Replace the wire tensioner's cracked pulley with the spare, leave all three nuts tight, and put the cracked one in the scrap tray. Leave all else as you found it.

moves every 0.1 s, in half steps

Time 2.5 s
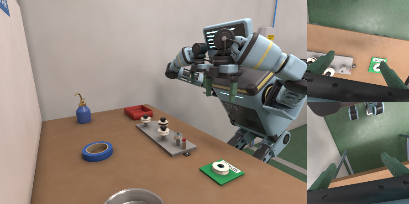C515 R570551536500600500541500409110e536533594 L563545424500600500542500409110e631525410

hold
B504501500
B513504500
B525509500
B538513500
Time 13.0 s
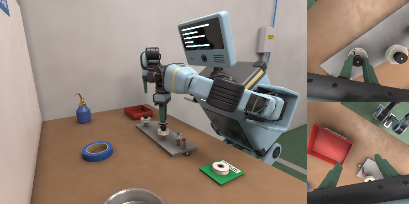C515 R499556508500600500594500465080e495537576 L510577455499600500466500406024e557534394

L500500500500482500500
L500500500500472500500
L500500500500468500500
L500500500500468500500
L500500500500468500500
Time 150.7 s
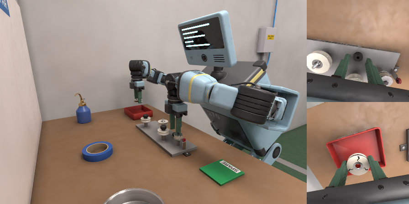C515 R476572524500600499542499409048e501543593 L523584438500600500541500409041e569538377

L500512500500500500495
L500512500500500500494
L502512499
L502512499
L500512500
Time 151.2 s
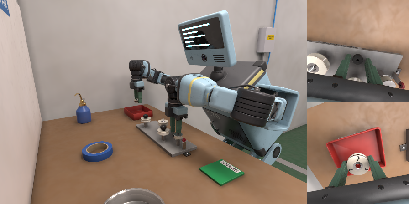C515 R476573524501600499542499409048e501543593 L523587438500600500541500409035e569539376

L500510500
hold
L500500500500500500503
L500500500500500500484
hold
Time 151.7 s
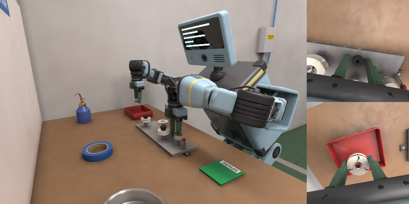C515 R476573524501600499542499409048e501543593 L523589438500600500541500409033e569540376

hold
hold
hold
L500500500500500500495
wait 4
L503492501
L503482501500498500500
L500476500
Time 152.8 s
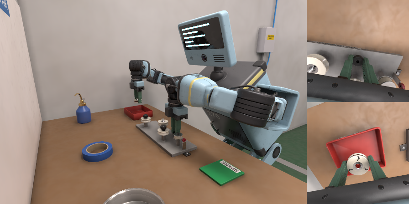C515 R476573524501600499542499409048e501543593 L523588438500600500541500409023e569539376

L499476498
L499472498e504482502
L499468498502500499500
L497466502
L496466505
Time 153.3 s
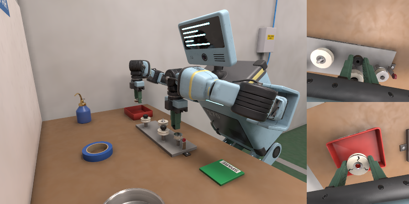C515 R476573524501600500542499409048e501543593 L523579438500600501542501409023e570535377

L494464509
L490468514
L487474516
L483482518
L480486523
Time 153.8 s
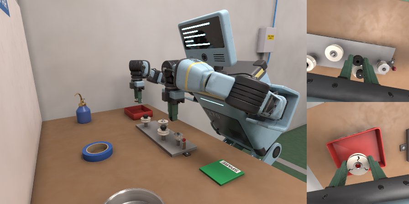C515 R476573524501600500542499409048e501543593 L520571441500600501542500409023e567531382

L476490528
L477492530e481486532
L480494531
L480496528
L481500525
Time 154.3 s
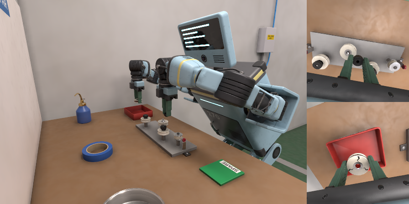C515 R476572524500600499542499409048e501543593 L514569449500600501542500409023e561529390

L485508520
L488512518
L490512517
L492512513
L494506506
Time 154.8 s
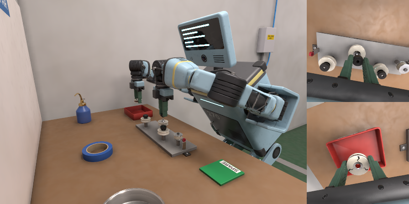C515 R476573524500600499542499409048e501543593 L510572454500600501542500409023e558530395

L498502501
hold
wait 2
L500502500
L501504502498500501500
L501504502
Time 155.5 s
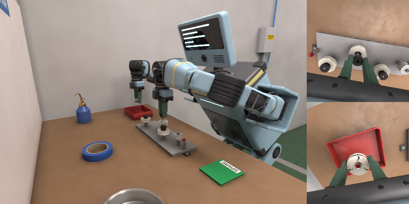C515 R476573524501600499542499409048e501543593 L510573455500600500542500409023e557530395

L500504500
L500506500
L500506500
L501506502
L501506502
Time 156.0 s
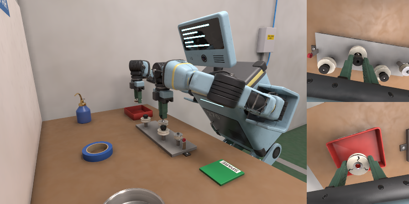C515 R476573524501600499542499409048e501543593 L510574455500600500542500409023e557531395

L500506500
L499506498
L500504500
L500504500
L500506500
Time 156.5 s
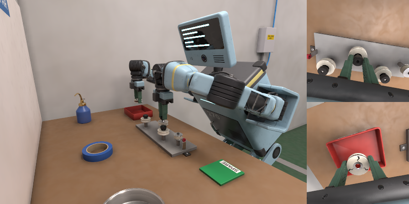C515 R476573524501600499542499409048e501543593 L510575455500600500542500409023e557532395

L500506500
L498504501
L498504501
L500500500
hold
L498500501
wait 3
L497502499500512500500
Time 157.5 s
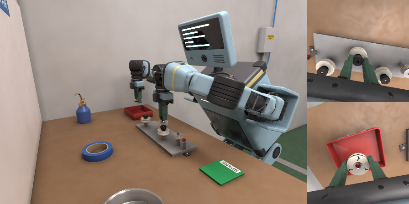C515 R476572524500600499542499409048e501543593 L510576455500600500542500409023e557532395

L497502499500524500500
L498502501500538500500
L500502500500546500500
L500502500500532500500
L500502500500512500500
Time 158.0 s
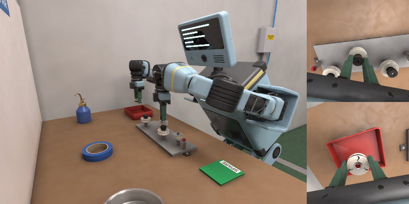C515 R476572524500600499542499409048e501543593 L510576455500600500514500401023e556534394

hold
hold
hold
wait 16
L500502500500508500500
L500502500500520500500
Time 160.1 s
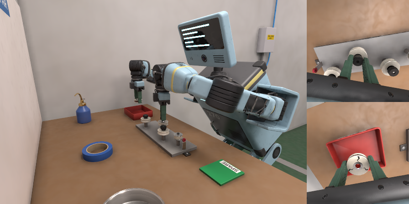C515 R476572524500600499542499409048e501543593 L510576455500600500508500400023e556534394

L498502501500528500500
L498502501500530500500
L498502501500530500500
L500502500500530500500
L500502500500530500500
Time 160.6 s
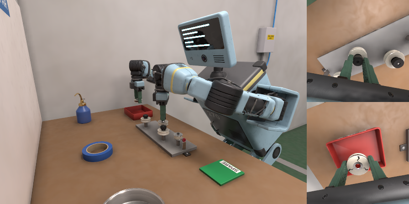C515 R476572524500600499542499409048e501543593 L510576455500600500483500402023e556536394

L500502500500532500500
L500502500500532500500
L500502500500530500500
L500502500500530500500
L500502500500532500500
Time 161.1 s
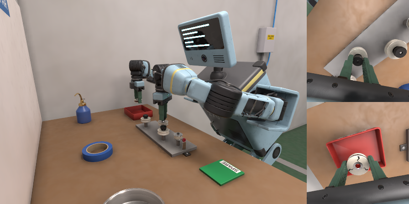C515 R476572524500600499542499409048e501543593 L510576455500600500452500412023e555538394

L500502500500532500500
L500502500500530500500
L500502500500530500500
L500502500500530500500
L500502500500530500500
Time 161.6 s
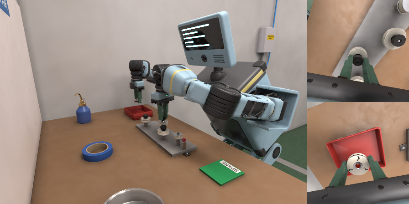C515 R476572524500600499542499409048e501543593 L510576455500600500431500427023e554540394

L500502500500532500500
L500502500500524500500
hold
L500502500500504500500
hold
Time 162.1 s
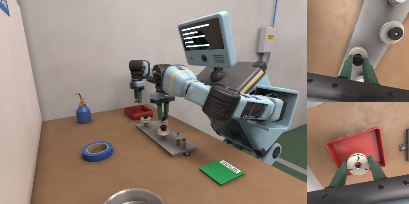C515 R476572524500600499542499409048e501543593 L510576455500600500420500440023e554541394

hold
L500502500500514500500
L500502500500544500500
L500502500500564500500
L500502500500570500500
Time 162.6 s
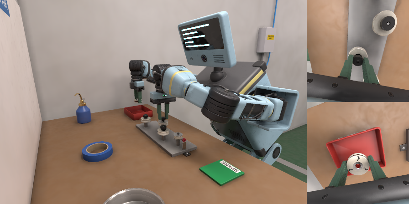C515 R476573524501600499542499409048e501543593 L510576455500600500404500471023e554542394

L500502500500570500500
L500502500500570500500
L500502500500570500500
L500502500500570500500
L500502500500570500500
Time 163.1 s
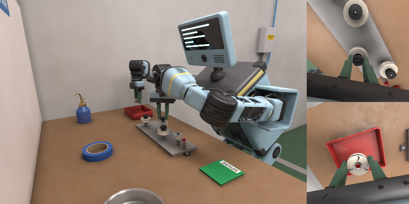C515 R476572524500600499542499409048e501543593 L510576455500600500405500530023e552546395

L500502500500570500500
L500502500500570500500
L500502500500570500500
L500502500500568500500
L500502500500570500500
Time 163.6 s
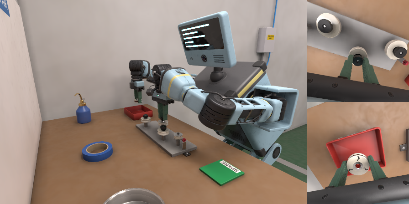C515 R476572524500600499542499409048e501543593 L510576455500600500449500586023e552549396

L500502500500570500500
L500502500500568500500
L501502502500570500500
L501502502500570500500
L501502502500570500500
